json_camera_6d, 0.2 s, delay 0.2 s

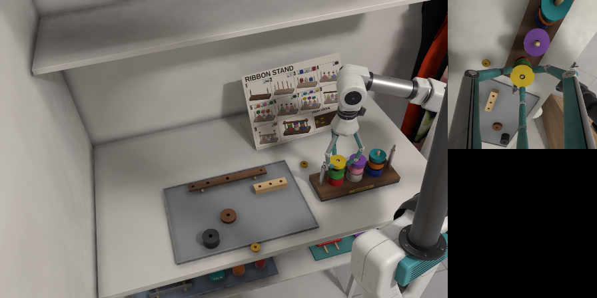R 386 40 1350, 7 71 70, 16 68 -71, 48, tips 0 -31 198, 27 15 199, -26 15 199. Base. Camera 1133, -7 -71 -70
{"arm": {"position": [0.386, 0.040, 1.350], "rotation": [0.985, -0.158, 0.067, 0.158, 0.682, -0.714], "gripper": 0.048, "thumb": [0.000, -0.031, 0.198], "index": [0.027, 0.015, 0.199], "middle": [-0.026, 0.015, 0.199]}, "base": [0.000, 0.000, 0.000]}

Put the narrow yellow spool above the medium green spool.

{"arm": {"position": [0.388, 0.054, 1.364], "rotation": [0.985, -0.157, 0.068, 0.158, 0.683, -0.714], "gripper": 0.033, "thumb": [0.000, -0.015, 0.195], "index": [0.005, 0.003, 0.192], "middle": [-0.004, 0.002, 0.192]}, "base": [0.000, 0.000, 0.000]}
